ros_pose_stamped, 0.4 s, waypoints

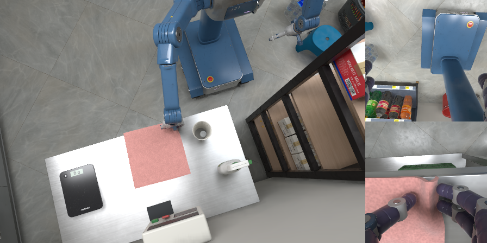R 594 -474 17, 0 -4 -100, 1 100 -4, 24, tips 0 -21 145, 12 21 146, -12 21 146. L 307 225 34, -24 0 -97, 0 -100 0, 126, tips 0 75 145, 12 -74 147, -12 -74 147. Camera 832 -490 1396, -17 5 -98, 29 96 0
right_pose: {position: {x: 0.5945, y: -0.4735, z: 0.0173}, orientation: {x: 0.004, y: 1.000, z: -0.022, w: 0.001}}
right_gripper: {position: 0.0243}
right_thumb: {thumb_x: 0.0000, thumb_y: -0.0208, thumb_z: 0.1454}
right_index: {index_x: 0.0115, index_y: 0.0207, index_z: 0.1462}
right_middle: {middle_x: -0.0115, middle_y: 0.0205, middle_z: 0.1461}
left_pose: {position: {x: 0.3068, y: 0.2247, z: 0.0338}, orientation: {x: 0.992, y: 0.000, z: -0.123, w: 0.000}}
left_gripper: {position: 0.1261}
left_thumb: {thumb_x: 0.0000, thumb_y: 0.0751, thumb_z: 0.1454}
left_index: {index_x: 0.0115, index_y: -0.0741, index_z: 0.1465}
left_middle: {middle_x: -0.0115, middle_y: -0.0741, middle_z: 0.1465}

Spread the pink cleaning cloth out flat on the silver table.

right_pose: {position: {x: 0.5943, y: -0.4734, z: 0.0138}, orientation: {x: 0.004, y: 1.000, z: -0.020, w: 0.000}}
right_gripper: {position: 0.0111}
right_thumb: {thumb_x: 0.0000, thumb_y: -0.0130, thumb_z: 0.1454}
right_index: {index_x: 0.0115, index_y: 0.0143, index_z: 0.1462}
right_middle: {middle_x: -0.0115, middle_y: 0.0143, middle_z: 0.1462}
left_pose: {position: {x: 0.3073, y: 0.2245, z: 0.0337}, orientation: {x: 0.992, y: 0.000, z: -0.124, w: 0.000}}
